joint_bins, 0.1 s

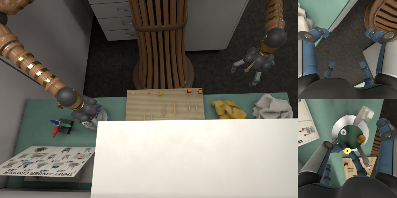R joints 62 88 -117 109 78 -65 -81, 595 -359 140, 1 0 -100, -66 75 0, 19, tips 0 -19 178, 116 0 177, 1 20 178, -116 0 177. L joints -59 -55 67 130 50 -97 104, 341 499 109, 0 0 -100, -1 -100 0, 150, tips 0 85 179, 85 0 179, 0 -84 179, -84 0 179. Torso joints 498. Base. Camera 861 50 1125, -33 -10 -94, -1 99 -10

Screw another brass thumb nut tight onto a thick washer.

128 128 128 128 128 128 128 5 128 128 128 128 128 128 128 128 128 128 128 128 128 128 128 128 128 128 128 196 128 128 128 128 128 128 128 128 128 128 128 128 128 128 128 128
